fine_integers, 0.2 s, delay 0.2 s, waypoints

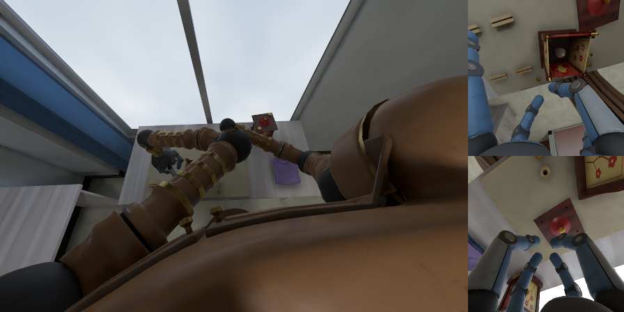R 540 -158 935, -1 0 -100, 100 -1 -1, 36, tips 0 -30 178, 25 0 177, 0 25 177, -25 0 177. L 521 185 999, -12 -4 -99, 21 -98 1, 22, tips 0 20 179, 146 0 157, 0 -21 179, -146 0 158. Camera 95 -25 1847, 41 -15 -90, -35 -94 0
54029,-15753,93464,-22239,-22089,43,3567,0,-3017,17764,2530,12,17689,-18,2509,17687,-2496,9,17722,52128,18452,99862,30920,3272,-1995,2155,0,2042,17855,14585,-1,15741,-16,-2072,17902,-14572,2,15779

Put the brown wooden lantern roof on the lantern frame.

55096,-14929,91930,-22910,-21428,33,3883,0,-2968,17871,3013,13,17832,-19,2993,17865,-2979,9,17866,49930,20228,100063,30249,7490,-1138,2120,0,2067,17857,14592,-1,15733,-15,-2084,17900,-14528,2,15829
